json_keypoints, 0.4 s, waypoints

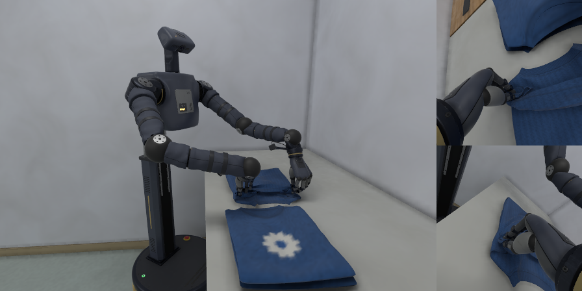R 464 -88 36, -16 24 -96, -51 81 29, 0, tips 15 39 125, 21 50 126, 6 51 126, -12 48 122, -28 50 109. L 658 38 36, -17 17 -97, -70 67 24, 0, tips 15 -43 125, 22 -54 127, 2 -49 125, -12 -47 122, -28 -50 109. Base. Camera 852 -898 447, -50 83 -23, 86 51 -2
{"right": {"points": [483.1, -117.2, 150.6, 469.6, -96.5, 32.8, 459.3, -80.4, 38.5], "thumb": [14.9, 39.3, 125.1], "index": [21.1, 50.3, 125.7], "middle": [6.0, 51.0, 126.4], "ring": [-12.5, 47.5, 121.7], "little": [-28.0, 49.7, 109.1]}, "left": {"points": [678.3, 18.1, 152.1, 650.6, 44.8, 38.1, 664.7, 31.4, 33.3], "thumb": [15.0, -43.3, 125.2], "index": [22.0, -54.0, 126.6], "middle": [2.1, -49.2, 125.4], "ring": [-12.3, -46.8, 121.6], "little": [-27.9, -49.7, 109.0]}, "base": [0.0, 0.0, 0.000]}

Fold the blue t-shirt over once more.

{"right": {"points": [486.6, -122.6, 151.0, 480.7, -112.8, 29.0, 455.1, -72.8, 43.6], "thumb": [15.5, 23.4, 123.7], "index": [20.9, 70.6, 124.7], "middle": [4.3, 69.9, 124.3], "ring": [-12.5, 64.0, 121.6], "little": [-27.4, 68.9, 108.9]}, "left": {"points": [682.3, 12.7, 152.6, 644.2, 49.3, 42.0, 679.1, 16.2, 30.1], "thumb": [14.9, -22.7, 123.2], "index": [21.2, -69.3, 124.3], "middle": [4.1, -69.9, 124.8], "ring": [-12.1, -67.3, 122.4], "little": [-27.8, -69.3, 108.9]}}
